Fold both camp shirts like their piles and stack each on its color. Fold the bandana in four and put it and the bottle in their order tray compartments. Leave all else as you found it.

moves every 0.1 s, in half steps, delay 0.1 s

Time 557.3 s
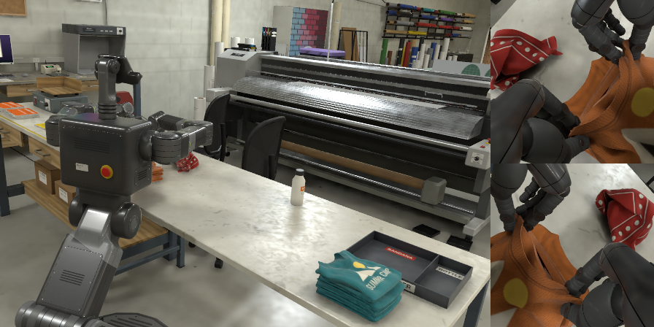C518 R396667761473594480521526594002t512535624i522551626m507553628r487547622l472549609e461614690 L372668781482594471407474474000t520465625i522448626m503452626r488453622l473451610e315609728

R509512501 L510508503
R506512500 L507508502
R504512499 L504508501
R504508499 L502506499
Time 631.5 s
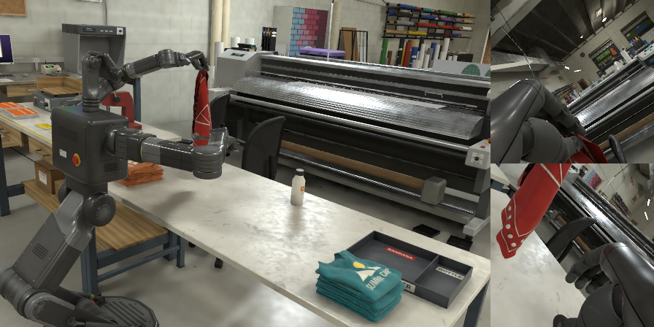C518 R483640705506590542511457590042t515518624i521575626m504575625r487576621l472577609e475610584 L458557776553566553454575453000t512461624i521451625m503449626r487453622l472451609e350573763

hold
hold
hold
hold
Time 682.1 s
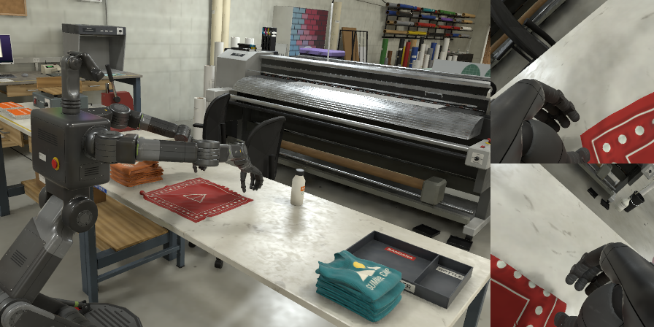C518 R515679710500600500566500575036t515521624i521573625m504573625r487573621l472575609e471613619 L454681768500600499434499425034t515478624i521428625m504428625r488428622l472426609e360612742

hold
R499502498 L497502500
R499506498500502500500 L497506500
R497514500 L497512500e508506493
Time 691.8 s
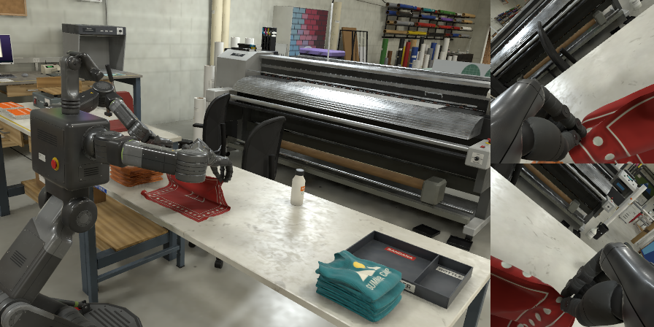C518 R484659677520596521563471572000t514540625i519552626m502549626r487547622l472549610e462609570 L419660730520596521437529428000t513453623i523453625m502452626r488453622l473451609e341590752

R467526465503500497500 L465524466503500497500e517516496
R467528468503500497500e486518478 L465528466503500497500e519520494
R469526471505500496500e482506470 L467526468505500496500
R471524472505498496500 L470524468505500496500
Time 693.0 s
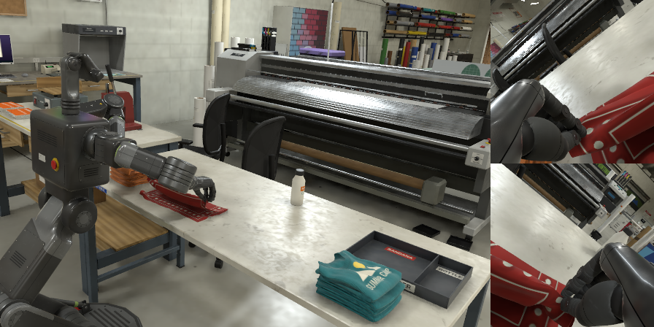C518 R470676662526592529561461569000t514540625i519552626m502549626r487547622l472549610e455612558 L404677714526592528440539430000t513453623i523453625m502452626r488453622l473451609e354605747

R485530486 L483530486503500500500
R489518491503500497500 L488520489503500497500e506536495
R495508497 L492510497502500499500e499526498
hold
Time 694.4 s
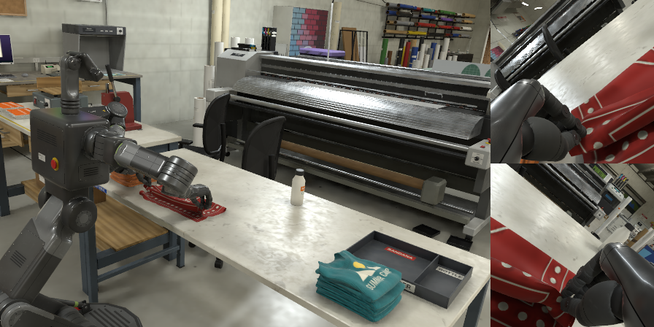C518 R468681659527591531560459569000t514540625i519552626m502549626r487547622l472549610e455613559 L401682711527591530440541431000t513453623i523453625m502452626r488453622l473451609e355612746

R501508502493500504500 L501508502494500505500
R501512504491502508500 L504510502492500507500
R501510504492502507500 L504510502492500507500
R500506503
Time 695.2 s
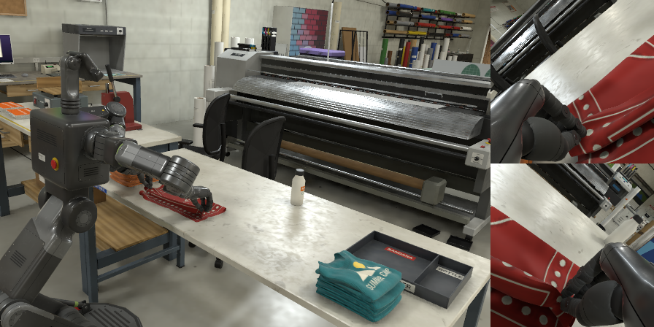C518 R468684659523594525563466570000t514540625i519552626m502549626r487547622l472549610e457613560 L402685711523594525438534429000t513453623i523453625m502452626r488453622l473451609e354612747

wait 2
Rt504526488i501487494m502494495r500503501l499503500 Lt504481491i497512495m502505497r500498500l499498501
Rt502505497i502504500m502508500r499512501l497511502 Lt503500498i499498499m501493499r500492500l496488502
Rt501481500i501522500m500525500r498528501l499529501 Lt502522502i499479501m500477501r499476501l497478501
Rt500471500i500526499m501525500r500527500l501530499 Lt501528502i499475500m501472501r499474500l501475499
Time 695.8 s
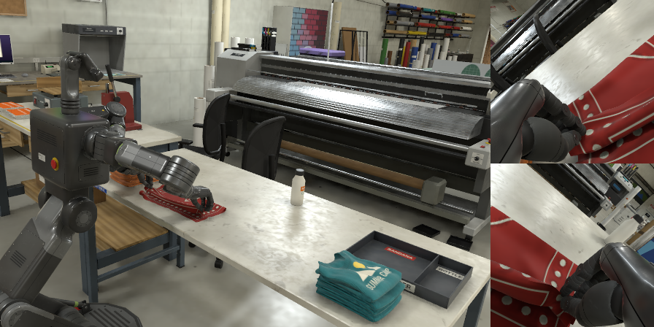C518 R468684659523594525563466570004t515539623i521559626m503559626r486560623l469562612e457613560 L402685711523594525438534429000t514458622i522447625m503443626r487443622l469439611e354612747

Rt500471501i500522499m501518499 Lt501527502m502481499r500481499l503484499
Rt500485500i500512499m502512499r501510499l502509498 Lt500513500i499489500l502492499
Rt500495500i500504500 Lm500498499
Rm500504500
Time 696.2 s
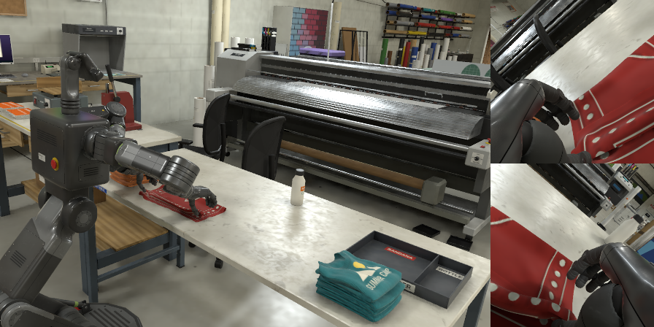C518 R468684659523594525563466570054t515512625i521581625m504581625r487581622l472583609e457613560 L402685711523594525438534429043t515483624i521425626m504424625r487424621l472422609e354612747

hold
Rt500501500
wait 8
R500500503497500503500 L500500503497500503500
R501500507494500505500 L501502504494500505500
R502502511489500509500 L505506506489500509500e481504514
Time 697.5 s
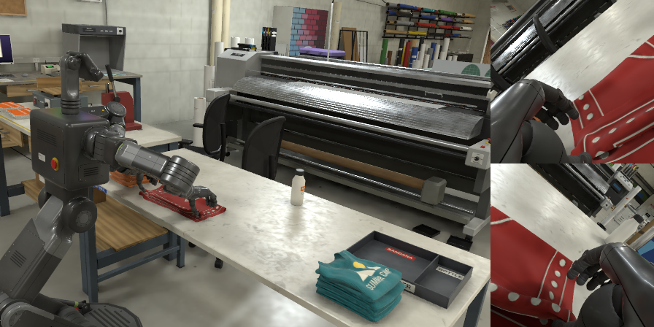C518 R468684659522595524563468571054t515512625i521581625m504582625r487582622l472584609e457613561 L402685711522595524438532429044t515483624i521424626m504423625r487424621l472422609e353612748

R502504511486500512500 L505510506485500513500e470516521
R501506510482498516500 L505510503482500516500e469516519
R498506507482498516500 L503510503480500517500e475506517
R495506504482500516500 L503510500481500514500e481496511
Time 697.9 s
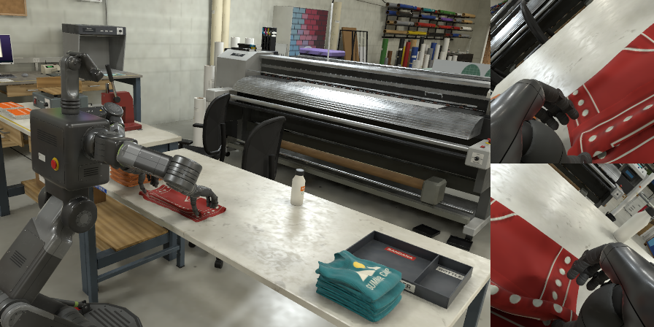C518 R468685661513598514565481574054t515512625i521581625m504582625r487582622l472584609e459612565 L403687711513598514436519426044t515483624i521424626m504423625r487424621l472422609e348614751

R493508501482500516500e510504515 L499512498482500513500
R493504501486500512500 L497506497486502512500
R493506498489500509500 L497506497489502509500
L499498498
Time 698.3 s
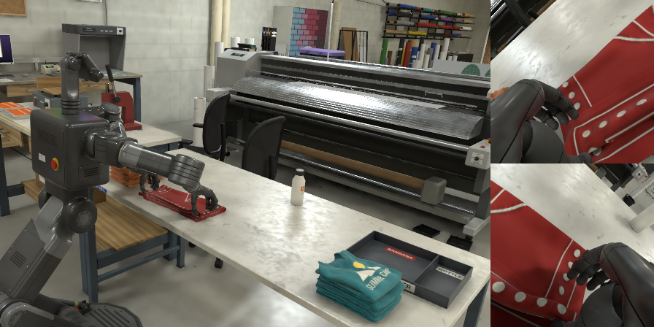C518 R467687661504600504566494575054t515512625i521581625m504582625r487582622l472584609e461613567 L403689711504600504434506425044t515483624i521424626m504423625r487424621l472422609e345614753

R497500500
hold
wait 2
R497500500
R494502500498500501500
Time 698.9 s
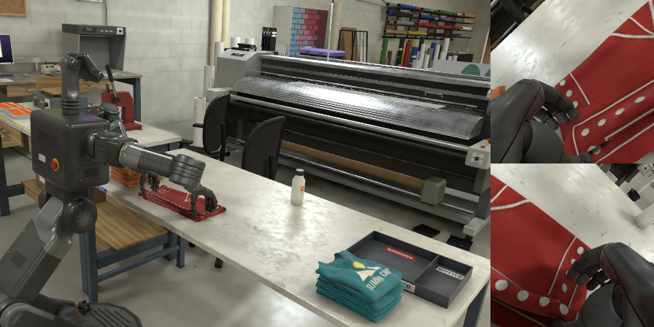C518 R467688661503600502566496575054t515512625i521581625m504582625r487582622l472584609e461613568 L403689710503600502434504425044t515483624i521424626m504423625r487424621l472422609e345614753

R493504498
R494504500
hold
hold
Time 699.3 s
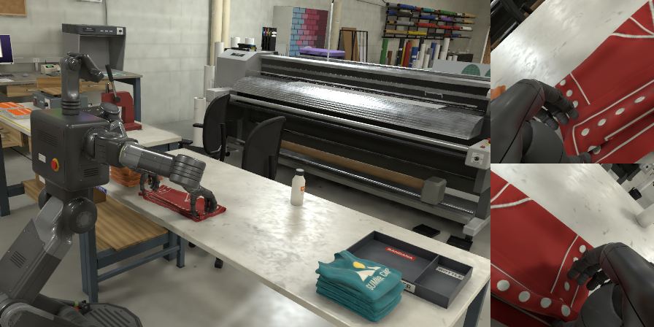C518 R466689661502600502566497575054t515512625i521581625m504582625r487582622l472584609e461613568 L403689710503600502434504425044t515483624i521424626m504423625r487424621l472422609e345614753

R497498500
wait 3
B499500500
B491500500
B476500500
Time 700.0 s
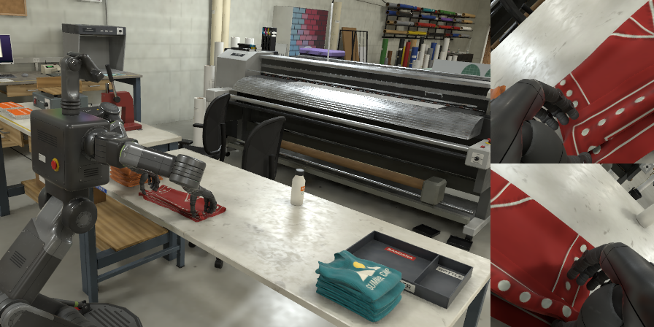C518 R466689660502600502566497575054t515512625i521581625m504582625r487582622l472584609e461613567 L403690710503600502434504425044t515483624i521424626m504423625r487424621l472422609e344614752

R495494497500500500500 B461500500
B451500500
B449500500
B455500500
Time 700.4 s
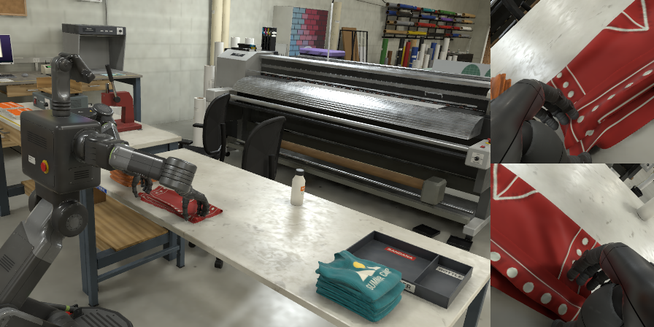C518 R455688648502600502566497575054t515512625i521581625m504582625r487582622l472584609e448613553 L392689697504600502434504425044t515483624i521424626m504423625r487424621l472422609e333614738

B468501500
B485501500
R506504510
hold
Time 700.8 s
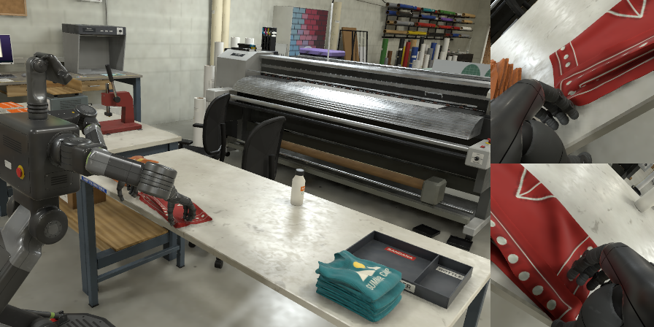C518 R447688639502600502566497575054t515512625i521581625m504582625r487582622l472584609e443613548 L384689689504600502434504425044t515483624i521424626m504423625r487424621l472422609e326614732

hold
hold
hold
hold
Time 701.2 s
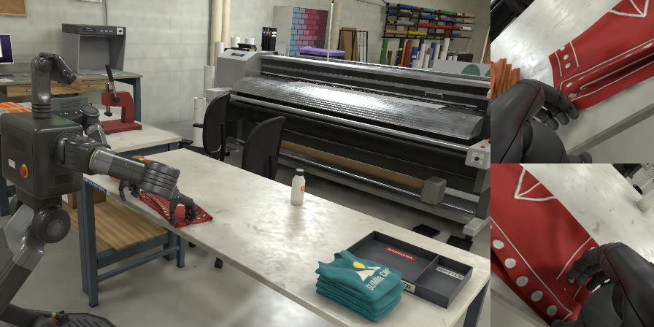C518 R448689640502600502566498575054t515512625i521581625m504582625r487582622l472584609e443613547 L385690690503600502434504425044t515483624i521424626m504423625r487424621l472422609e327614732

hold
hold
R498490501 L498490501
R498478501 L498478501
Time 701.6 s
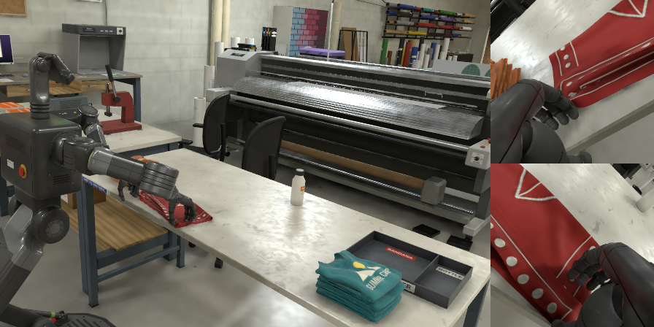C518 R448689640502600501566498575054t515512625i521581625m504582625r487582622l472584609e443613547 L385689690503600502434504425044t515483624i521424626m504423625r487424621l472422609e327614732

R498462501 L500464500
R497454503 L501458502498498501500
R498456504500502500500 L504458505
R501464504 L505464509498500501500
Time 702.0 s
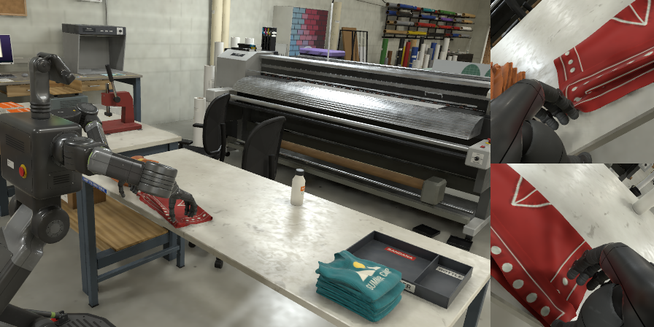C518 R448682640502600502566498575054t515512625i521581625m504582625r487582622l472584609e442612545 L385683690503600502435503425044t515483624i521424626m504423625r487424621l472422609e326610733

R509470508498504501500 L512472514500504503500e494472502
R514474509498506501500 L518474521498504501500
R519478513498508501500 L528478532498504501500
R523482514497508500500 L533480538498504501500
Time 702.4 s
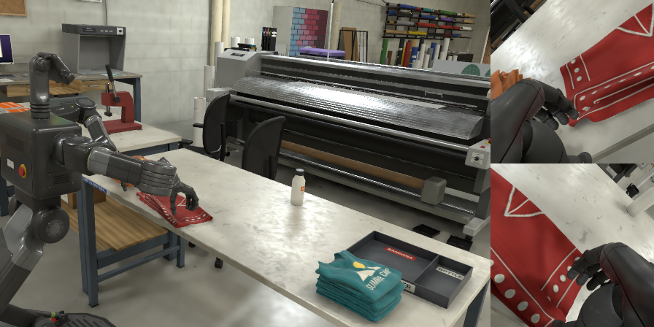C518 R450677641501600501569498573054t515512625i521581625m504582625r487582622l472584609e443611546 L388678693502600501433502426044t515483624i521424626m504423625r487424621l472422609e324605734

R526484517497508500500 L540482542498504501500
R529486518498508501500 L541486544498504501500e494486502
R529486518498506501500 L542488545500504500500
R529490515498506501500 L541490544500504500500
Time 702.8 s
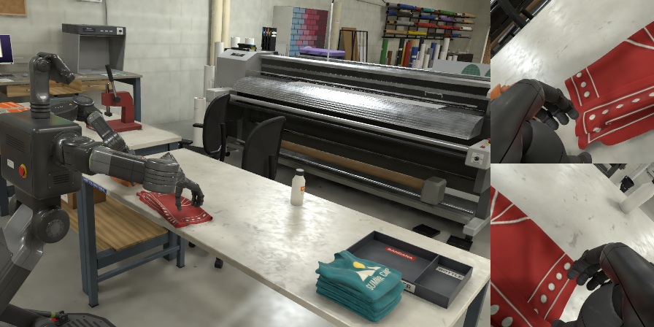C518 R455674644500600500572500569054t515512625i521581625m504582625r487582622l472584609e445611550 L396675701500600500431500428044t515483624i521424626m504423625r487424621l472422609e322603734

R526492515498508501500 L538492541497504500500
R524496516498508501500 L535498541497504500500
R524500516498506501500 L534500539498504501500
R527502516498506501500e510492523 L533504538497504503500e509500495
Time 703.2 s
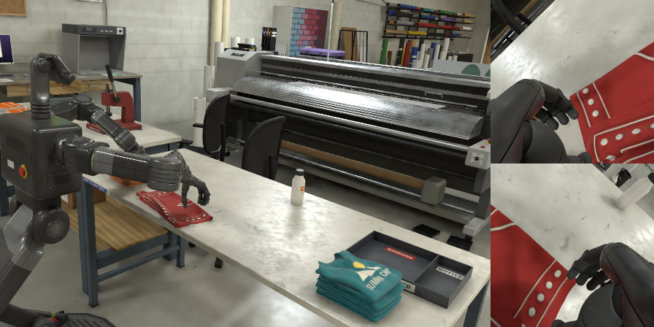C518 R461673647499600498575502566054t515512625i521581625m504582625r487582622l472584609e447610554 L403674709500600498429499430044t515483624i521424626m504423625r487424621l472422609e322604735

R527506516497506503500 L534506536
R527508516497506503500 L534510536497502503500
R527514516497506503500 L533514538497504503500
R529514515497506503500 L531514536
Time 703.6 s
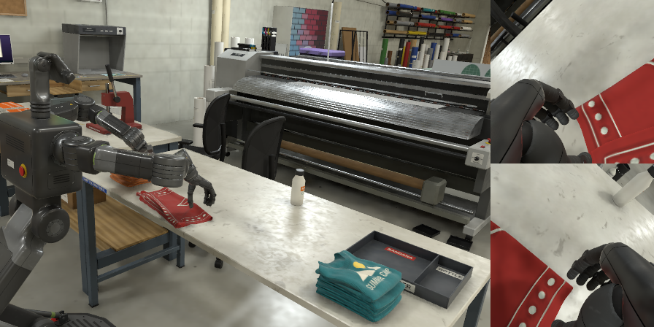C518 R466675650497600497578504563054t515512625i521581625m504582625r487582622l472584609e449609559 L410676716497600497428496431044t515483624i521424626m504423625r487424621l472422609e324605733

R527514516497506503500 L530516535498502501500
R524514516498506501500 L529516530498502501500
R517512514500504503500 L524512524498502501500
R512510508498504501500 L516508518498502501500
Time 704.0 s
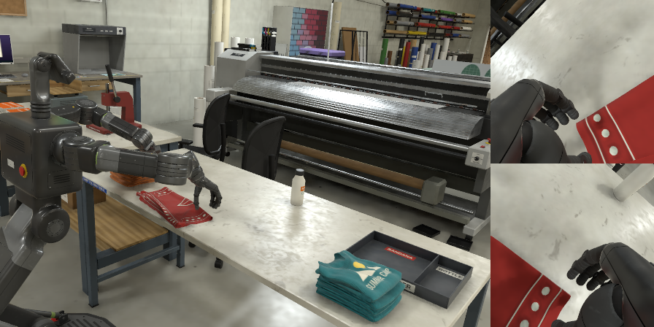C518 R472679653495600495580507559054t515512625i521581625m504582625r487582622l472584609e450610564 L416680722495600495426493433044t515483624i521424626m504423625r487424621l472422609e327608732

R505504503 L508504509
hold
L497498500
hold
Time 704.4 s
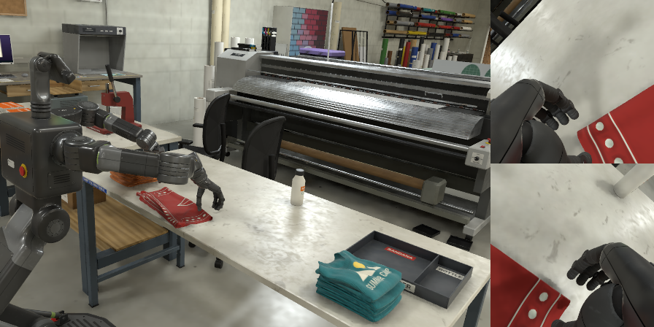C518 R473680654494600494581508558054t515512625i521581625m504582625r487582622l472584609e451610565 L418681724495600494426492433044t515483624i521424626m504423625r487424621l472422609e328609732

hold
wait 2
Le502492499
L496496498
hold
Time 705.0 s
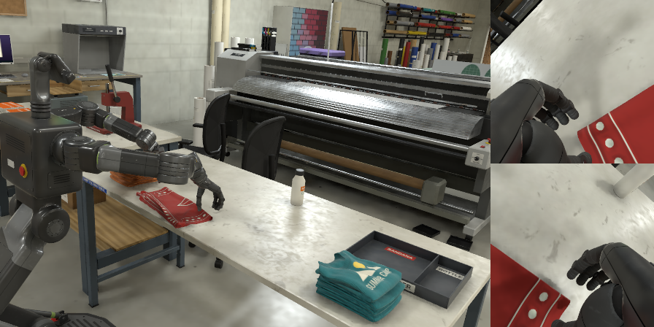C518 R473680654494600494581508558054t515512625i521581625m504582625r487582622l472584609e451610565 L418681724495600494426492433044t515483624i521424626m504423625r487424621l472422609e328608732

R497496500
hold
hold
R496500501t500505500i500495500m500495500r501495500l500495500 L498502501t500498500i500501499r500502500l501502500
R496504501 L500506500t500491499i500505499m500501500
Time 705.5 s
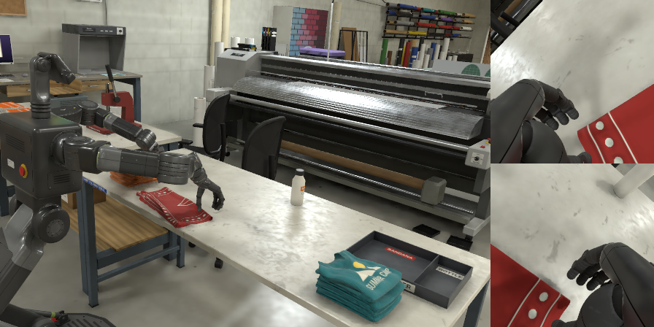C518 R473680654494600494581508558052t515513625i521580625m504580625r487580622l472582609e451610565 L418681724495600494426492433044t515483624i521425625m504423625r487424621l472422609e328608732

R494512500501502502500i500495500m500495500r500495500l500495500 L500512500t500497500i500502500m500502500
R493516498503504500500t500504500i500496500m500496500r500496500l500496500 L500516500t500495500i500502500l500501500
R492518497502506499500t500507499i500496500m500498500 L499520498t501487497i500506499m500504499
R490518498t500501500i500498500m500498500 L499522498t500502500i500499500m500501500
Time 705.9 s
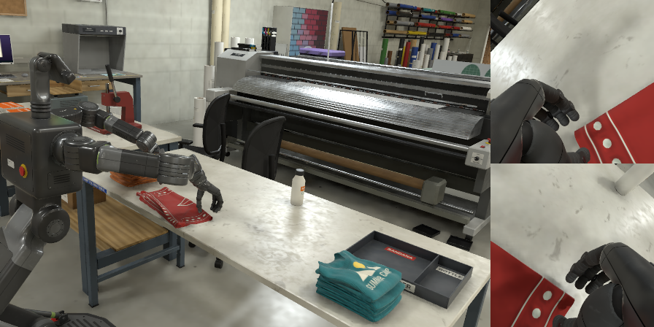C518 R472683654494600496582507557039t515520624i521574625m504575625r488574622l472576609e451611565 L419684724495600494426492433031t515474623i521429625m504426625r487426621l473424609e329610731

R492520499500504500500t500505499i500497499m500498499 L497520497
R493518498500504500500t500499500i500501500m500499500e502500509 L499518498
R494514500500504500500i500501500 L499514498
R494508500 L499512498
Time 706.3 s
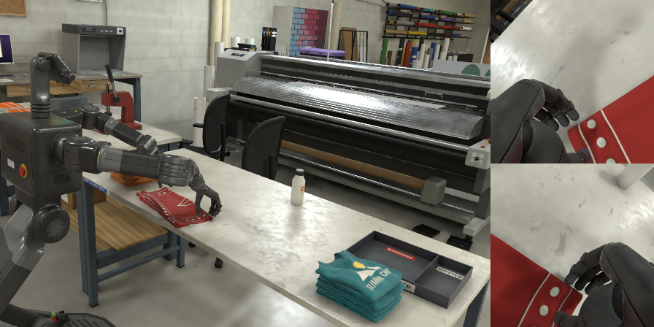C518 R471687654494600496584508554037t515521624i521573625m504573625r488574622l472576609e451611567 L419688724495600494426492433038t515479624i521427625m504426625r487426621l473424609e330613731

R497504500500502500500 L496504498499500498500
L496500498
R497498500
hold
